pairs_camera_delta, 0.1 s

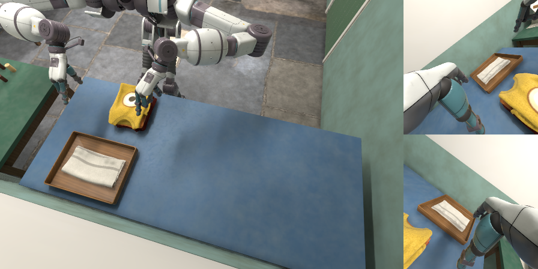R -609 -205 962, -1 59 81, -12 80 -59, 84, tips 21 -13 152, 21 128 153, 9 55 92. L -241 -144 931, -9 55 83, 53 -68 51, 85, tips 21 14 152, 22 -129 153, 8 -54 93. Base. Camera 1053, -2 -40 -92

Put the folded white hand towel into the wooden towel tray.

done
